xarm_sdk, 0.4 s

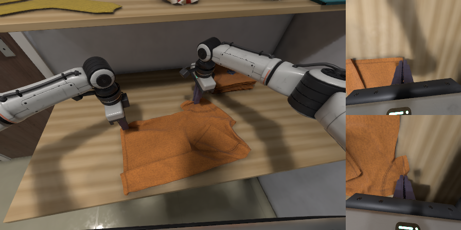R 618 -136 798, 10 2 -99, 96 26 10, 3. L 481 168 814, 7 2 -100, 95 29 7, 3. Base. Head -3 52. Camera 145 -4 1293, 62 -3 -78, -5 -100 0
right.set_servo_cartesian([617.8, -136.3, 797.6, 174.3, 0.1, 105.1])
right.set_gripper_position(21)
left.set_servo_cartesian([481.1, 168.0, 813.7, 175.8, -0.2, 106.9])
left.set_gripper_position(20)
base.move(0.0, 0.0, 0.0)
head.move(-3.0, 51.6)

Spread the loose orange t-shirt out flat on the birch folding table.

right.set_servo_cartesian([616.8, -137.1, 803.2, 168.3, 0.0, 102.7])
right.set_gripper_position(0)
left.set_servo_cartesian([496.4, 178.3, 823.7, 169.1, 0.0, 104.5])
left.set_gripper_position(0)
base.move(0.0, -0.1, 0.0)
